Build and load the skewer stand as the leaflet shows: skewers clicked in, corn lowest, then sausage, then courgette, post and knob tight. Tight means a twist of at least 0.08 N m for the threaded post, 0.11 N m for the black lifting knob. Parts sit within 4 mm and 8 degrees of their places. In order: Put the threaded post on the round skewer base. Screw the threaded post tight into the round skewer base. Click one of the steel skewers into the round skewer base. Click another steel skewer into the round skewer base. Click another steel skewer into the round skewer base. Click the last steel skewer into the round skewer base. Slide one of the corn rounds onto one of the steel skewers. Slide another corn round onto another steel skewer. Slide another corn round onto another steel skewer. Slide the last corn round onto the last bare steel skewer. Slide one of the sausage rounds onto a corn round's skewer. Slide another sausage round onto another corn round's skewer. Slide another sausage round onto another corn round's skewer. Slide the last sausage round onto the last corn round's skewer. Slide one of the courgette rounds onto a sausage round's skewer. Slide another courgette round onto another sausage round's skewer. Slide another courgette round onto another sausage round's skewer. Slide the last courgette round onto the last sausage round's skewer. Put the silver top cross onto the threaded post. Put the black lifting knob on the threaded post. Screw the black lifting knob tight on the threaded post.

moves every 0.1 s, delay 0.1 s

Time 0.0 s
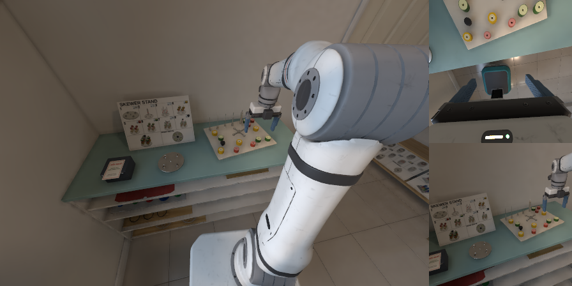C543 R553604376500600500600500509110e541522287

hold
B504500496
B513500484
B524499468
R501501502 B534499451
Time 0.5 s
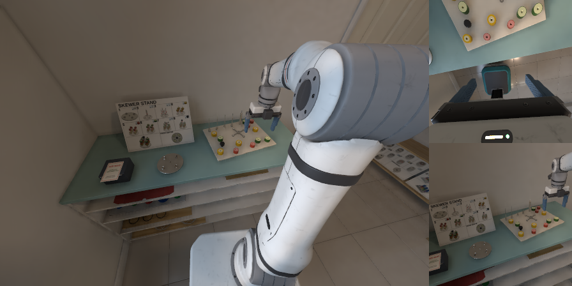C543 R553604376500600500600500509110e541522286

B541498440
R501500500 B542497434
B538497436
B529497446
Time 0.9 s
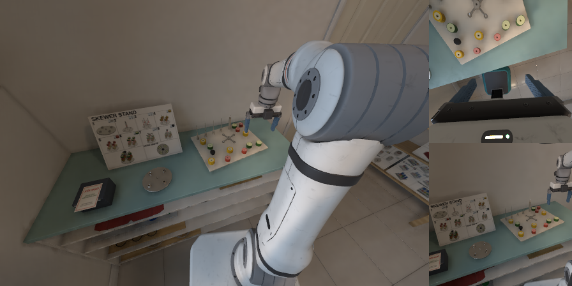C543 R554604376500600500600500509110e541522286

B516496466
hold
R499499498
hold
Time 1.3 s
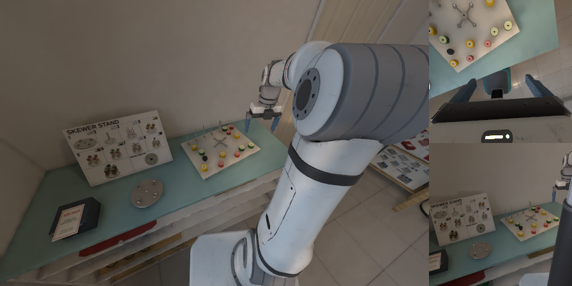C543 R554604376500600500600500509110e541522287

hold
hold
hold
hold
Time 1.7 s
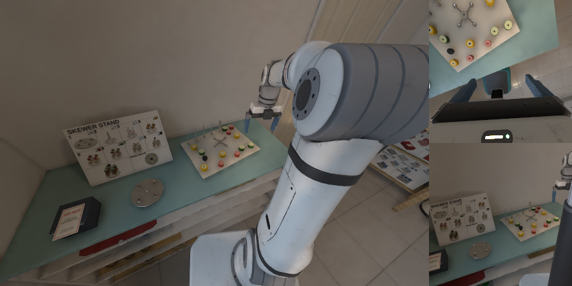C543 R553604376500600500600500509110e541522287

hold
B500500500
B502500505
B508500519
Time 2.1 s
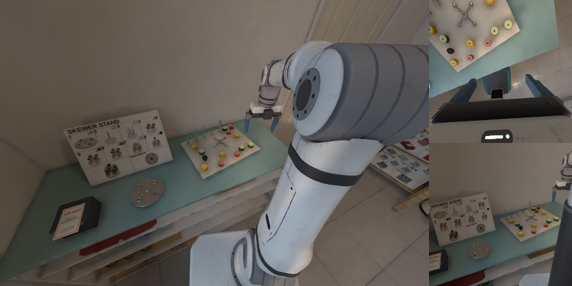C543 R553604376500600500600500509110e541522287

B514500539
R499501502 B519501563
R498500500 B523502583
B525504595
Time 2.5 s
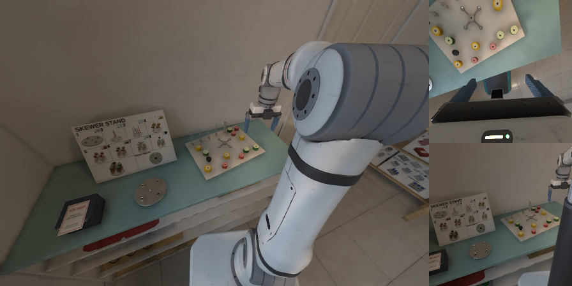C543 R553604376500600500600500509110e540522287

B525504600
B521504595
B519508575
B511508551
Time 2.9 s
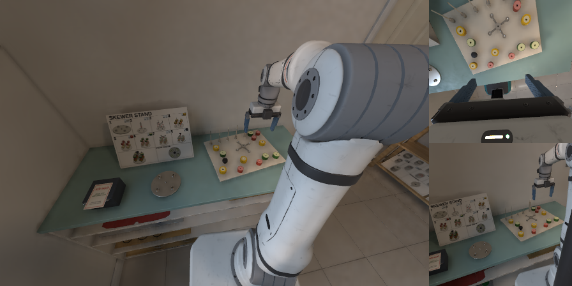C543 R553604376500600500600500509110e541522287

hold
R503498496
R501499499
hold
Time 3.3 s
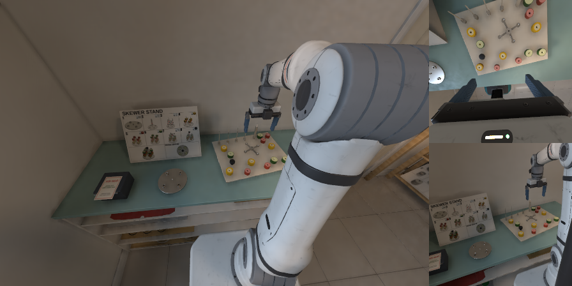C543 R553604376500600500600500509110e541522287

hold
hold
hold
hold
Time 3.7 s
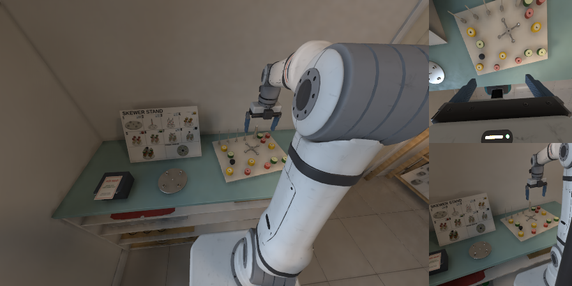C543 R554604376500600500600500509110e541522287

R503504509500500500460 B500500500
R506508520500499500460
R510515535500497500460
R513519544500496500460
R515522550500495500460
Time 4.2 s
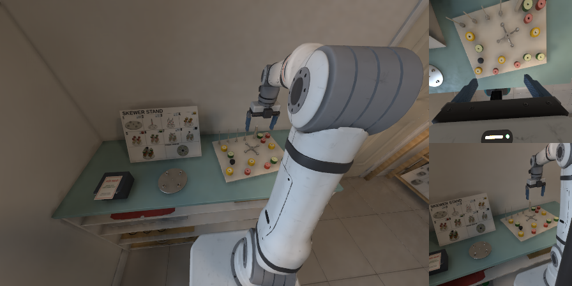C543 R556608385500600500599500511095e543525300

R516523552500494500460
R516523553501493500460
R516523553501494500468
R516523553501495500500
